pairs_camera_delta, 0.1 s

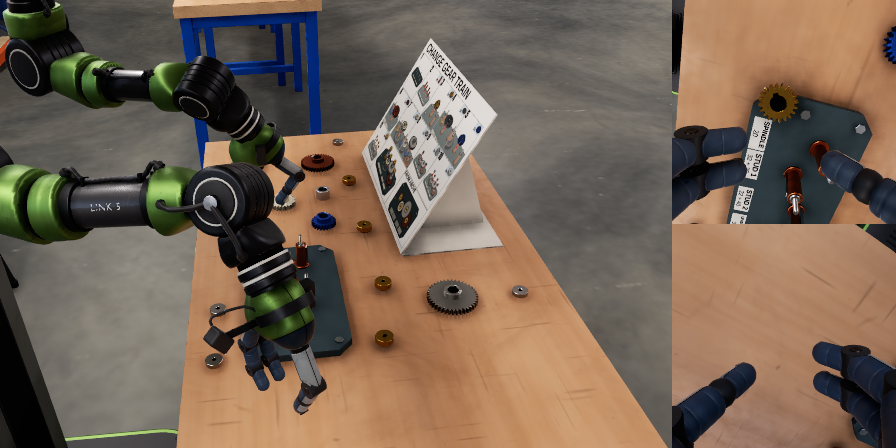R -59 190 771, 2 85 53, -67 -39 64, 40, tips 0 -29 145, 12 28 147, -12 28 146. L -126 -28 1147, 2 85 53, 96 -18 23, 46, tips 0 32 130, 12 -31 131, -12 -31 131. Base. Camera 698, -2 -85 -53

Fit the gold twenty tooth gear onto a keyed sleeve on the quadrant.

R: position x=+0 y=+0 z=+0 grip=+1 thumb thumb_x=+0 thumb_y=+0 thumb_z=+0 index index_x=+0 index_y=+0 index_z=+0 middle middle_x=+0 middle_y=+0 middle_z=+0 | L: position x=+0 y=+0 z=+0 rotation rx=+0.1 ry=-0.1 rz=+0.0 grip=+7 thumb thumb_x=+0 thumb_y=+7 thumb_z=+6 index index_x=+0 index_y=-6 index_z=+6 middle middle_x=+0 middle_y=-6 middle_z=+6 | base forward=+0 left=+0 turn_left=+0.0
